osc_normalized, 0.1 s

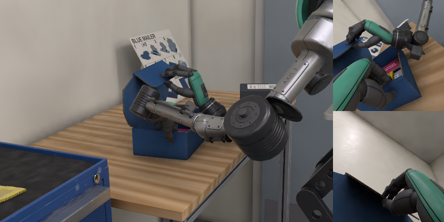R 544 2 201, 97 15 18, -17 -3 98, 0, tips 16 39 124, 21 54 126, 4 55 126, -13 53 122, -27 55 109. L 469 111 69, 10 -39 -92, -21 89 -40, 7, tips 15 -32 124, 21 -53 126, 4 -55 126, -13 -58 122, -27 -61 109. Base. Camera -140 1225 484, 47 -84 -26, -88 -48 -3

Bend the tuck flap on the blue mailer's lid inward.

[-0.011, -0.003, 0.013, 0.000, 0.000, 0.000, 1.00, -0.005, -0.047, 0.023, 0.006, 0.018, 0.013, -0.002, 0.022, 0.017, -0.005, 0.016, 0.006, 0.000, 0.000, 0.000, 0.005, -0.001, 0.005, 0.000, 0.000, 0.000, 1.00, -0.010, 0.044, 0.018, 0.000, -0.030, 0.013, -0.003, -0.016, 0.006, -0.005, -0.007, -0.002, 0.000, 0.000, 0.000, 0.000, 0.000, 0.000]
